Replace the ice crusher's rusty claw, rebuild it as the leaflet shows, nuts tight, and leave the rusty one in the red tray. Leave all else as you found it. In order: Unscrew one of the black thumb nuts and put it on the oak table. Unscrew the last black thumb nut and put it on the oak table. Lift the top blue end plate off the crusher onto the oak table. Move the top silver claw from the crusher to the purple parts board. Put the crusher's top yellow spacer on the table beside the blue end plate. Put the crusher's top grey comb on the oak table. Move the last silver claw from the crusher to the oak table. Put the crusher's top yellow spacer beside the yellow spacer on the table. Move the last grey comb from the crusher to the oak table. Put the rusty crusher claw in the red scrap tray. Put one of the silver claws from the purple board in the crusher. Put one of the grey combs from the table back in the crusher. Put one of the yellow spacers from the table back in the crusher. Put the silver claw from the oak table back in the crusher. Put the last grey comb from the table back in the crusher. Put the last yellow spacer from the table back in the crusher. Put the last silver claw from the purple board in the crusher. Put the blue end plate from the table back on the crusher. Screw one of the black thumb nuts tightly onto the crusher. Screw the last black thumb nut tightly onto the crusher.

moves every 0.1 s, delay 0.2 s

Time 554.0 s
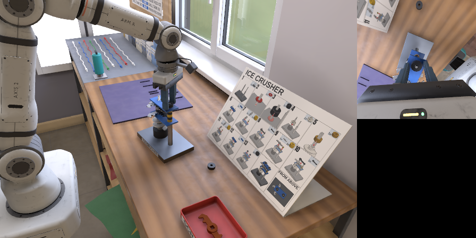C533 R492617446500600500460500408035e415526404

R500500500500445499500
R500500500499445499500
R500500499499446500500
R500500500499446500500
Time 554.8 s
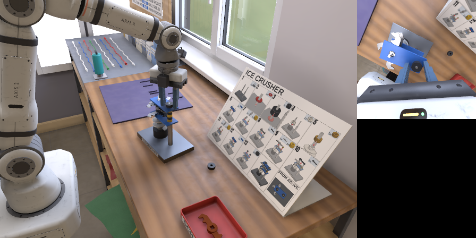C533 R492617446500600500594500467035e415526404

R500500500499446499500
R500500500500445499500
R500500500500445500500
R500500500499446500500
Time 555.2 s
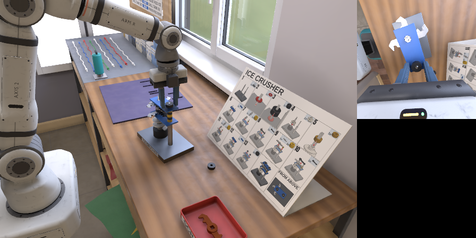C533 R492617446500600500588500547035e415526404

R500500500499446500500
R499499500500446500500
R500500500500449500500
R500500500500468500500
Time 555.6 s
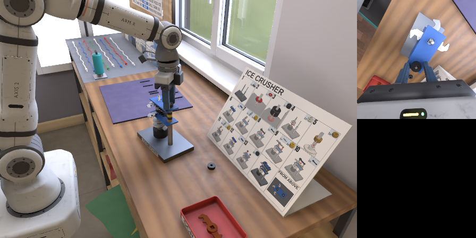C533 R492617446500600499526501597035e415526404

R500500500500489500500
hold
R500500499500500500465
hold
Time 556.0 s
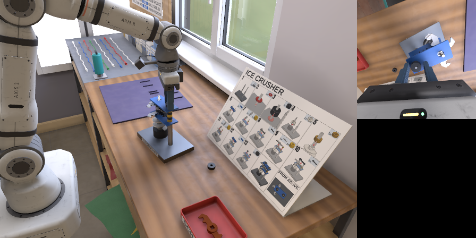C533 R492617446500600500477500597035e415526404

hold
hold
R500499501500504500500
R500499501500523500500
